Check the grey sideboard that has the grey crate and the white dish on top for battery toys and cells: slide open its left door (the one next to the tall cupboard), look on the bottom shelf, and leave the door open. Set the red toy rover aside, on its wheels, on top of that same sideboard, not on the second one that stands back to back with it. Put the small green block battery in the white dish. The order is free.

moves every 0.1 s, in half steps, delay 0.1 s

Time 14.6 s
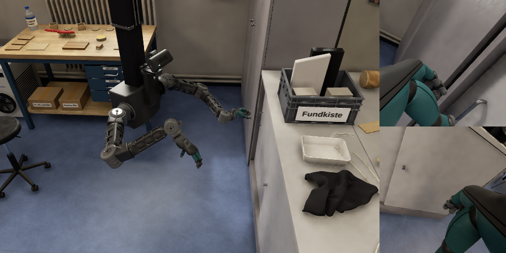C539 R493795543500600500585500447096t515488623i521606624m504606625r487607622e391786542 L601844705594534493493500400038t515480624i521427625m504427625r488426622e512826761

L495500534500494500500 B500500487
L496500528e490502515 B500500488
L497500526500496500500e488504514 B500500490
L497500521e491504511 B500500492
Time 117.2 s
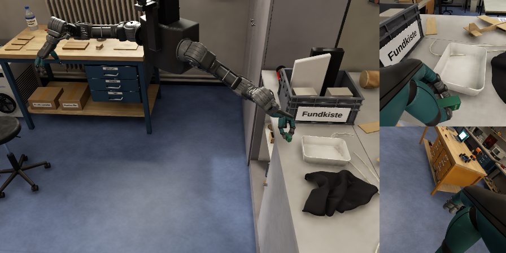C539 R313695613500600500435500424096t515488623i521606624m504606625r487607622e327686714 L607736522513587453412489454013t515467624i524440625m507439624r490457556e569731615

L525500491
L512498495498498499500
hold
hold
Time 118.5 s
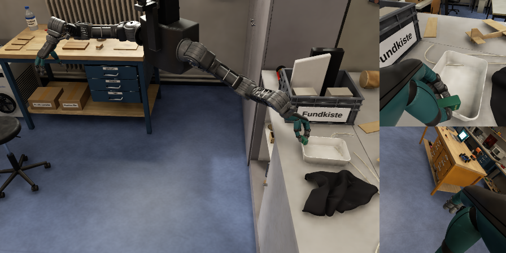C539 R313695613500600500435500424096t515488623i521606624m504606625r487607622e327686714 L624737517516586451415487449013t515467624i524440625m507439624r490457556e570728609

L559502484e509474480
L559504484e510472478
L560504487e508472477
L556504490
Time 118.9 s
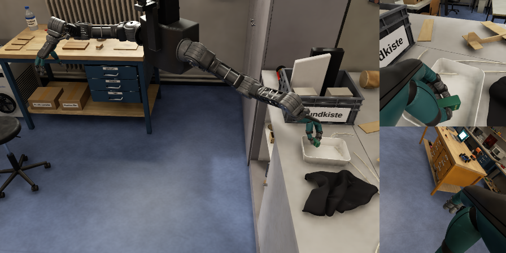C539 R313695613500600500435500424096t515488623i521606624m504606625r487607622e327686714 L637738514516586451415487449013t515467624i524440625m507439624r490457556e571723605

L548504492
L533504493
L521502495
hold
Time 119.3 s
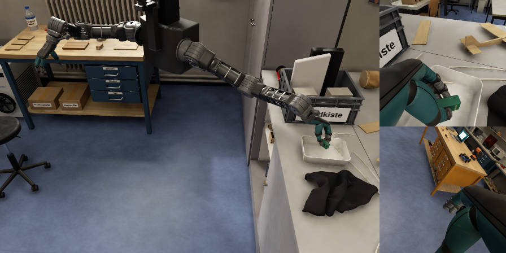C539 R313695613500600500435500424096t515488623i521606624m504606625r487607622e327686714 L646739512516586451415487449013t515467624i524440625m507439624r490457556e572718600

L502500501500500500500
hold
L500500500
hold
L500502500
L500506500
L500514500
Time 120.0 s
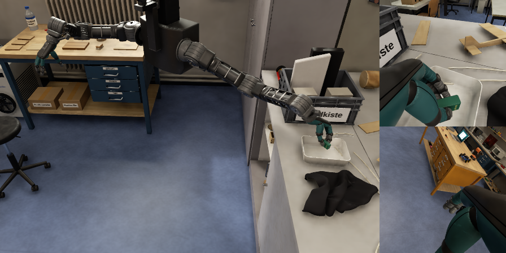C539 R313695613500600500435500424096t515488623i521606624m504606625r487607622e327686714 L646739512516586451415487449013t515467624i524440625m507439624r490457556e572718599

L499520502
L499526502
L500528500
L500532500
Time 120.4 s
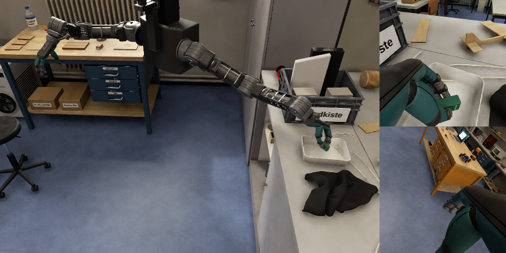C539 R313695613500600500435500424096t515488623i521606624m504606625r487607622e327686714 L646743512516586451415487449013t515467624i524440625m507439624r490457556e571719600

L499534502
L499534502
L499530502
L500526500
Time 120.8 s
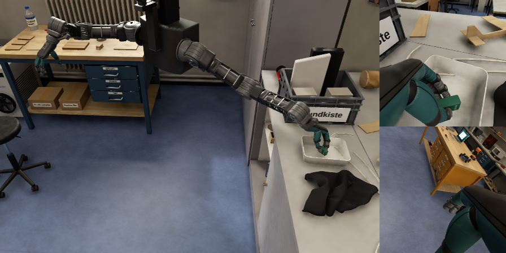C539 R313695613500600500435500424096t515488623i521606624m504606625r487607622e327686714 L646750513516586451415487449013t515467624i524440625m507439624r490457556e570722601

L501524498
L503518499e501498503
L502510501
L500504500
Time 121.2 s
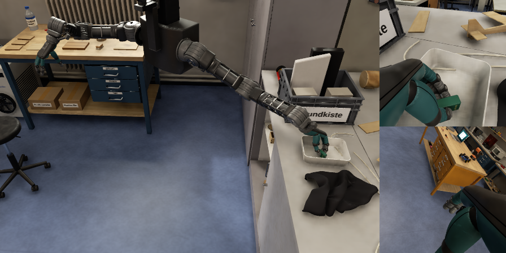C539 R313695613500600500435500424096t515488623i521606624m504606625r487607622e327686714 L646755512516586451415487449013t515467624i524440625m507439624r490457556e570723601

hold
L500500500
hold
hold
Lt501488496i499506498m499505498
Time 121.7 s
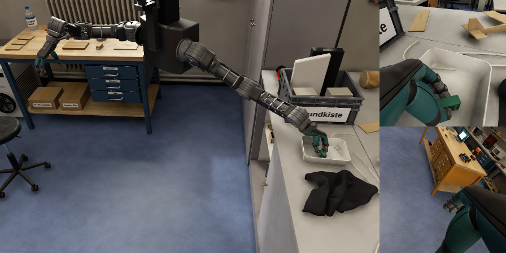C539 R313695613500600500435500424096t515488623i521606624m504606625r487607622e327686714 L646756513516586451415487449013t515467624i524440625m507439624r490457556e570723601

Lt500496499i499502499m500502499
L500500500t500501500i500499500m500499500
Lt500503500i500497500m500497500
hold
hold
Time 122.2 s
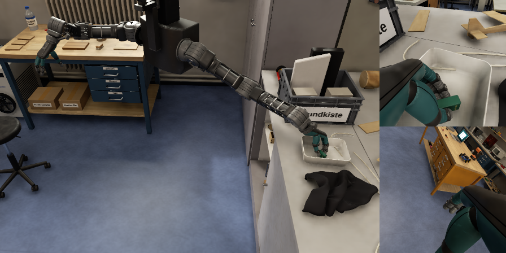C539 R313695613500600500435500424096t515488623i521606624m504606625r487607622e327686714 L646756512516586451415487449017t515469624i524438625m507437625r490457556e570723601

Lt500506500i500494500m500495500r500501502
Lt500506500i500493500m500494500r500501505
Lr500503506
Lt500503500r500502506
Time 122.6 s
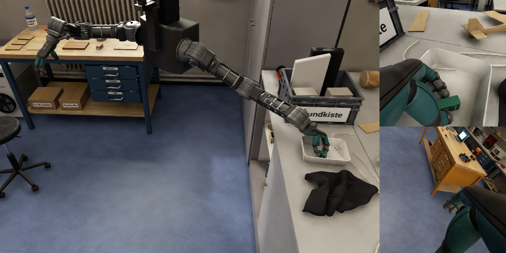C539 R313695613500600500435500424096t515488623i521606624m504606625r487607622e327686714 L646756512516586451415487449027t515474624i524432625m506432625r490458558e570723601

Li500499500r500501505
L500494500
L500484500
L498470499r500500501
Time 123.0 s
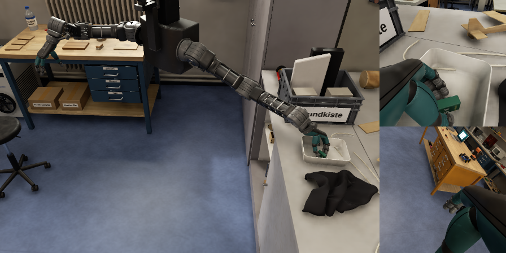C539 R313695613500600500435500424096t515488623i521606624m504606625r487607622e327686714 L646756513516586451415487449032t515477624i524430625m506430625r490460565e570723601

L497456501t500501500i500498500m500498500
L497444501
L496438500t500505500i500495500m500495500
L494436499
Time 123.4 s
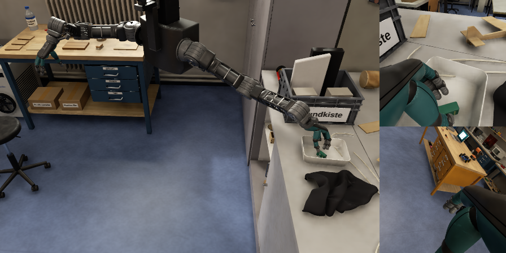C539 R313695613500600500435500424096t515488623i521606624m504606625r487607622e327686714 L646747513516586451415487449034t515478624i524428625m506428625r490460566e571721601

L488440500t500507500i500494500m500494500e509482500
L477450504t500506500i500495500m500495500
L465458506t500506500i500495500m500495500
L454470509t500505500i500495500m500495500
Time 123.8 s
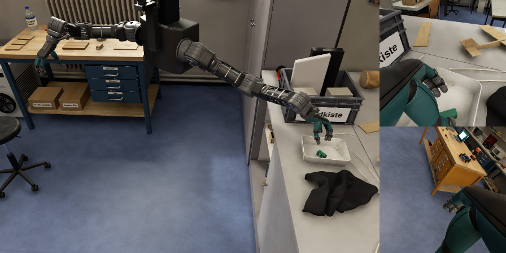C539 R313695613500600500435500424096t515488623i521606624m504606625r487607622e327686714 L643734513516586451415487449048t515484624i524422625m506422625r490460566e572718601

L450480511t500505500i500495500m500495500
L445490513t500505500i500495500m500494500
L440494513t500505500i500496500
L438498514t500506500i500494500m500495500e497520521
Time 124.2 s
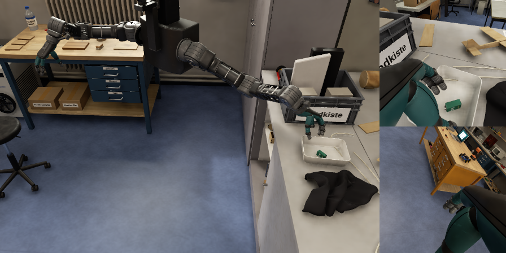C539 R313695613500600500435500424096t515488623i521606624m504606625r487607622e327686714 L633729515517586451415487449060t515491624i524416625m506416625r490460566e572722604

L438500514e497516521
L440498513t500506500i500494500m500494500e496516516
L440496513e493516512
L439496512t500506500i500494500m500493500e494514511
